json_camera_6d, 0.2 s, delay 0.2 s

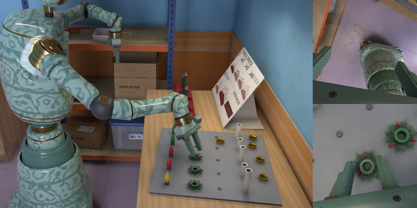R 160 186 1373, 38 91 14, -60 36 -71, 38. L -224 -259 1916, -2 88 47, 20 46 -87, 110. Base. Camera 849, 1 -88 -47
{"right": {"position": [0.160, 0.186, 1.373], "rotation": [0.698, -0.187, -0.691, -0.604, 0.363, -0.709], "gripper": 0.038}, "left": {"position": [-0.224, -0.259, 1.916], "rotation": [0.980, -0.079, 0.183, 0.199, 0.459, -0.866], "gripper": 0.110}, "base": [0.000, 0.000, 0.000]}

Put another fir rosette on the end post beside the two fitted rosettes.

{"right": {"position": [0.158, 0.200, 1.379], "rotation": [0.700, -0.190, -0.688, -0.601, 0.364, -0.711], "gripper": 0.038}, "left": {"position": [-0.224, -0.259, 1.916], "rotation": [0.980, -0.080, 0.183, 0.199, 0.459, -0.866], "gripper": 0.110}, "base": [0.000, 0.000, 0.000]}
